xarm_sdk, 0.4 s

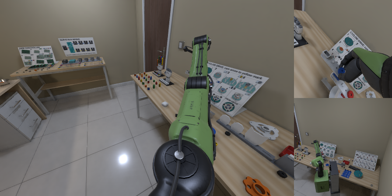R 125 -842 241, -2 6 -100, -31 -95 -5, 17, tips 14 30 124, 24 61 126, 6 62 124, -10 43 56. Base. Head -60 35. Camera 94 -77 502, 41 -71 -57, -87 -50 0
arm.set_servo_cartesian([124.8, -841.5, 240.9, -177.3, 2.4, -17.9])
arm.set_gripper_position(147)
arm.move_thumb(14.0, 29.8, 124.2)
arm.move_index(23.9, 60.9, 125.8)
arm.move_middle(6.0, 61.7, 124.2)
arm.move_ring(-9.9, 42.7, 55.7)
base.move(0.0, 0.0, 0.0)
head.move(-60.0, 35.1)

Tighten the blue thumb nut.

arm.set_servo_cartesian([123.3, -840.3, 240.6, -181.2, -4.0, -43.8])
arm.set_gripper_position(18)
arm.move_thumb(17.0, 44.1, 120.0)
arm.move_index(22.1, 51.6, 123.0)
arm.move_middle(5.9, 57.5, 122.8)
arm.move_ring(-9.8, 41.9, 56.3)
base.move(0.1, 0.0, 0.0)
